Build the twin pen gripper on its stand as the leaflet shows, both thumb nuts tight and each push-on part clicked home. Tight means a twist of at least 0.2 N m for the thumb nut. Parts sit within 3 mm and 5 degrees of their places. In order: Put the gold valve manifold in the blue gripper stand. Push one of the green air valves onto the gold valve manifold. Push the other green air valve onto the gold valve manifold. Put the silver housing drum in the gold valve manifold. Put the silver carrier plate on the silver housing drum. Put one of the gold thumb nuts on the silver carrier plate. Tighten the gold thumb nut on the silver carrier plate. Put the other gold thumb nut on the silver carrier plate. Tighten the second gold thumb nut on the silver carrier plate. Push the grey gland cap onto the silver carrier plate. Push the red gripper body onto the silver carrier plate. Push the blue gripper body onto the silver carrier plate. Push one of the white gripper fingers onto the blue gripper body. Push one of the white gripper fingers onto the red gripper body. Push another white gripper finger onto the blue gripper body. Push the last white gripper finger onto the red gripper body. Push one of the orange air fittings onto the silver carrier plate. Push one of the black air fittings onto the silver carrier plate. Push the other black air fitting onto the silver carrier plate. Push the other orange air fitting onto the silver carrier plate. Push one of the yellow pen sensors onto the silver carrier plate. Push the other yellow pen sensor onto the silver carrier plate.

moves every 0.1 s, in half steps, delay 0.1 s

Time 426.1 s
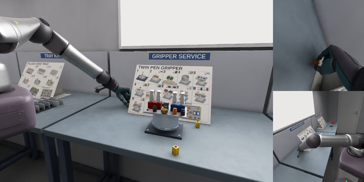C513 R491575468552583479538500592003t515534624i516560625m507544570r491540562l479539556e403476406

R501394497500498500500
R501368493500492500500t501510497i502489496m500500497r499500497l500500498
R500350485500486500500
R499342468500478500500
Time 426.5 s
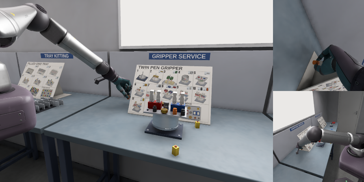C513 R491559468552583479537500593003t515534624i516560625m507544567r491540559l479539553e404463402

R496348445500472500500m500500497r500501499l500501499
R494374409500468500500
R493408377500466500500
R494452350498464501500m500501499r500501499l500501499
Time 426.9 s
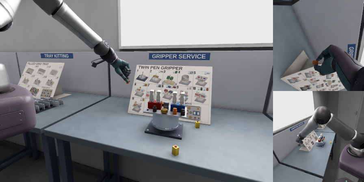C513 R490533460555583488522500597003t515534624i516560625m507544564r490540558l479541552e410436387

R500486337498462501500
R512510334500460500500e605428370
R525520335501460502500r500501499e601452385
R541528343501460502500e598472408
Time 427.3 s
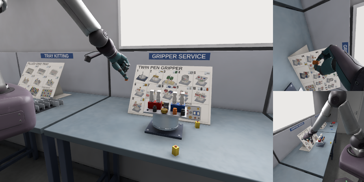C513 R490528435557582500501500600003t515534624i516560625m507545563r490541557l478542551e424418363

R556534352499462503500
R574542364499466503500r499502499
R587546373499468503500
R587552389499472503500
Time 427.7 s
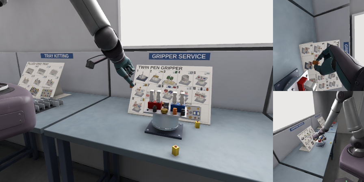C513 R497532413556582511480500598003t515534624i516560625m507545562r490542556l478542551e439415350

R575554407499478503500
R551552432499484503500
R534546457501490502500
R517530478500494500500
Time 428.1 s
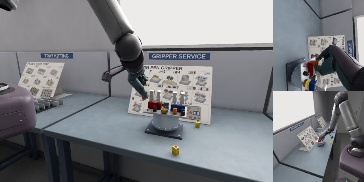C513 R511541395553583520465500594003t515534624i516560625m507545562r490543556l478542551e455421351

hold
R500504496
R499500498
hold
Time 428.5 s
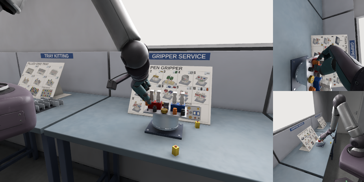C513 R514546391552583522461500592003t515534624i516560625m507545562r490543556l478542551e459424352

hold
hold
hold
R498498501
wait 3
R502510499
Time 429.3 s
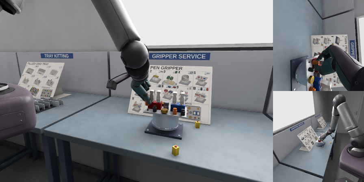C513 R514546391552583522461500592003t515534624i516560625m507545562r490543556l478542551e459424352

R502520499499500498500
R502524499
R502518499
R499512498
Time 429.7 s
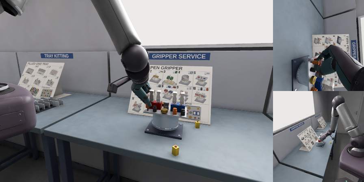C513 R515549392552583521461501592003t515534624i516560625m507545562r490543556l478542551e461426353

R499510498
hold
R499504498
hold
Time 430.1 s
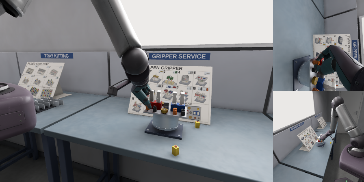C513 R515551392552583521461501592003t515534624i516560625m507545562r490543556l478542551e462427354

hold
R499502498t502516494i503484494r500500501
Rt501514495i502486495
R499504498t500505499i500495499r500500499
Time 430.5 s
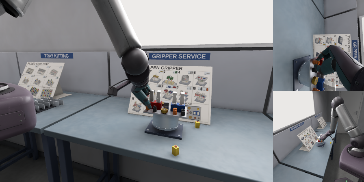C513 R515551392552583521461501592002t515535624i516560625m507545563r490543556l478542551e463427354

Rt500498500i499501500r500500499
Rt500496500i500503500
R497496499
R497482497
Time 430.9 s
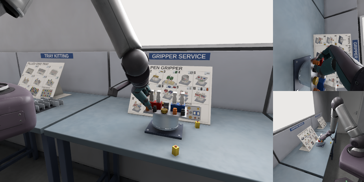C513 R515551392552583521461501592007t515532624i516562625m507545563r490543556l478542551e463427354

R495468498t500504500i500496500m499499512r500497510l501497509
R495468498t500504500
R497478499
R499492498t500503500i501495500r500500503
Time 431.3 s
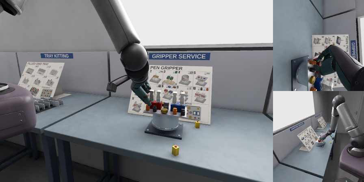C513 R514547392552583521461501592002t515534624i516559625m506543573r490540564l479538559e460425353

R499500498
R499504498t500503500i501495500
Rt500503500i500495500
R499506498i500495500
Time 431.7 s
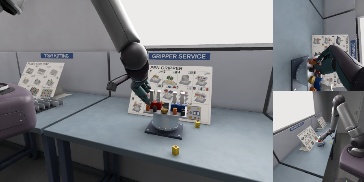C513 R514547392552583521461501592000t515537624i517555626m506544574r490540566l479539560e460424352

R499506498t500503501
R499510498t500503500
R499514498t500504500
R499520498t501508497i502491497m500500499r500500499l500501499
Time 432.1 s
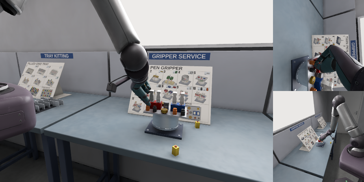C513 R514548392552582521461501592000t515539625i517552626m506544574r490540566l479539560e460425353

R498524496t502515494i503484493m500500497r500500497l500500498
R500526496t503522491i504477490l501500497
R500526496i504479490m500500497r500500497l501500497
Rm500500497r500500497
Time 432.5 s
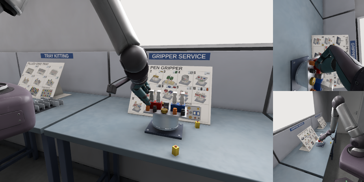C513 R514548392553582523461500592000t512542623i518546624m506544572r490540564l479539558e461426353

Rm500500497r500500497l501500497
R500518489m501500497r500500497l500500498
R501508487i503484491
R502498488t509509497i502492496m501500500r500501500l500500501
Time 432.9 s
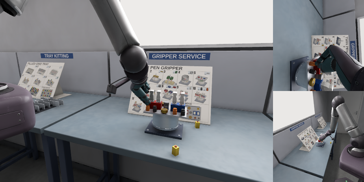C513 R514548393553582523461500592000t508546622i518544623m506544568r490540560l479539555e461426354

R502490488t508494501i499507501m500500504r500501503l500500503
R500490489t506483503i497516502m499500506r500499504
Rt504482503i494518501m499500506
Ri497513501r500499503l500500502
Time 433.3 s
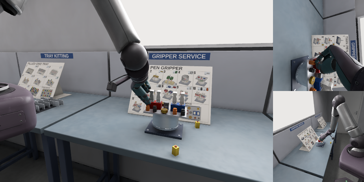C513 R514547392552583521461501592000t513538624i518556625m506544572r490540563l479539557e460425352

R499502498i498505500m500500501
R500518500l500500502
R499534498r500501501
R499532498
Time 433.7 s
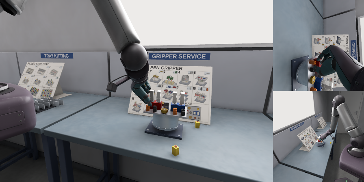C513 R514548392552583521461501592010t515529625i515564626m506544574r490539565l478539559e460425353

R499518498
hold
R497500499
hold
Rt500506500i501494500
R499500498
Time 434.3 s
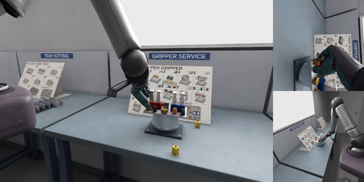C513 R514552392552583521461501592010t515529625i515564626m506544574r490540566l478539559e463428354

Rt500506500i501494500
Rt500504499i500496499
Rt501512496i502488496m500500498r500500498l501500498
Rt502520493i503480492m500500497r500500497
Rt502522492i504478491m500500497l501501497
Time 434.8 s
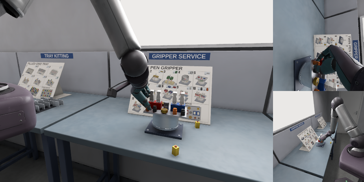C513 R514552392552583521461501592004t515533625i516560626m506544574r490540565l479539559e463428354

Rt502522492i504478491m500500497r500500497
Ri504478491m500500497r500500497l501500498
Rm500500497r500500497l500500498
Rm500500497r500500497l500500498
hold
Rm500500497r500501497l500501498
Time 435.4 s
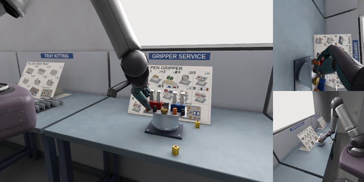C513 R514552392552583521461501592003t515534625i516559626m506544568r490540560l479540554e463428354

hold
Rm500500497l500501498
hold
R497500497m500501498r499501499l500501499
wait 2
R498498496m500500499r500502499l500500499
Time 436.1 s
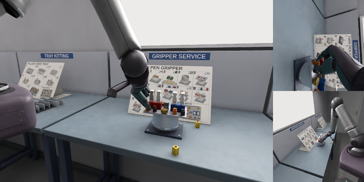C513 R514552392552583521461501592003t515534625i516559626m506545563r490542556l478542551e463428354

R498496496t502521493i503479492
R498494496t502520493i503480492
Rt503519493
Rt502518493i503480492
hold
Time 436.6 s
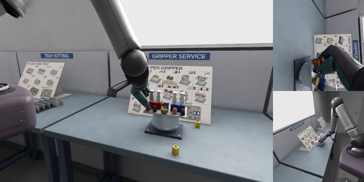C513 R514552392552583521461501592003t515535624i515560626m506545563r490543556l478542551e463427354

hold
R497498499
R498500496t501513496i502485495
Rt501505499i501495499
R498500496t500499500i500501500
Rt500497500i499503500
Rt500495500i499504500
hold
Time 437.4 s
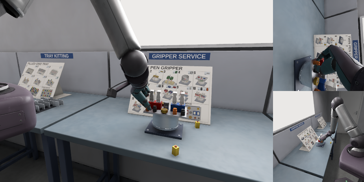C513 R514552391552583521461501592005t515533625i515562626m506545563r490543556l478542551e463428354

hold
Ri500501499m500499505r500498504l500499504
Ri500500499m500499504r500499503l500499503
Ri500499499m500499508r500498507l501498506
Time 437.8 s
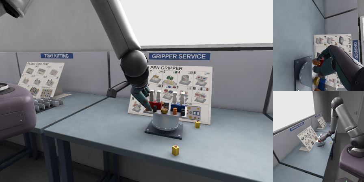C513 R514552391552583521461501592011t515529625i515565626m506545564r490543556l478541551e463428354

Rm500500505r500499504l500500503
Rt500501500r500500504l500501503
Rm500500502r500500502l500500502
Rm500500502r500500502
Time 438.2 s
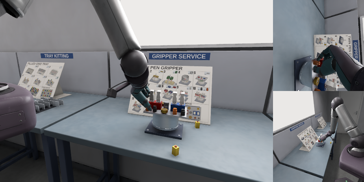C513 R514552391552583521461501592010t515529625i515565625m507544571r490541563l478540556e463428354

Rm500500502r500500502
Rm500500502r500500502l501500501
R499496498r500499501l501500501
R499480498r500499501
R499456498499502503500t500497500i500503500l500499501
R502426499498504505500
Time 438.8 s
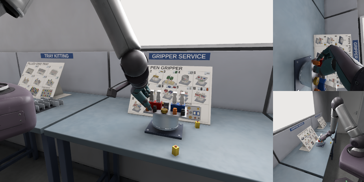C513 R514551391552583521461501592009t515530625i515564625m507543573r490540566l479540559e463427354

R509402501496508511500t500497500
R528380505496512515500
R550372509493516520500
R587392515492520523500
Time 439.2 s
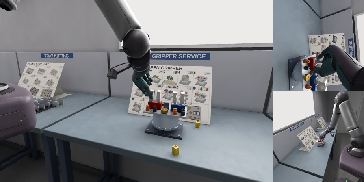C513 R515537392549586518465500594014t515527625i515567625m507544574r490540566l478539560e453419348

R619426519491522525500
R644474521493522529500
R653508521494524531500
R653534521496524530500
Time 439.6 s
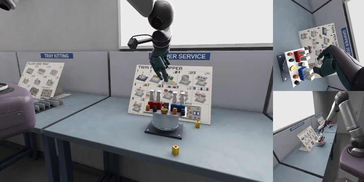C513 R530523394539591510474500597014t515526625i515567625m507544574r490540566l478539560e454421351

R648548521495524528500
R634572519497522528500
R618596517498522527500
R589620514500522526500
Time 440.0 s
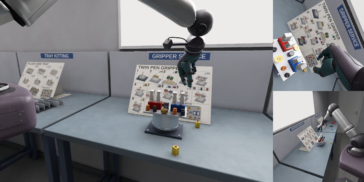C513 R558530398520598501489501599014t515526625i515567625m507544574r490540566l478539560e475441360

R565630509501520523500
R539626505503516518500
R523612503504514514500
R510588502504510509500
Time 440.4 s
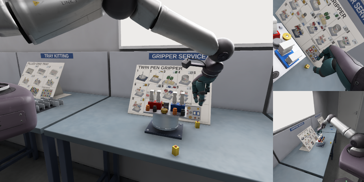C513 R571551399505600499501501600014t515526625i515567625m507544574r490540566l478539560e491466361

R503564501502506506500
R500536500
R499514498501502502500
R497502499
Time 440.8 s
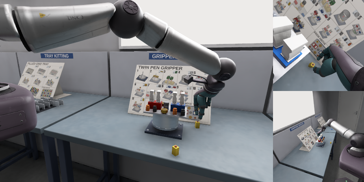C513 R572564400500600500505500600014t515526625i515567625m507544574r490540566l478539560e495477360

hold
hold
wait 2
R498496501
hold
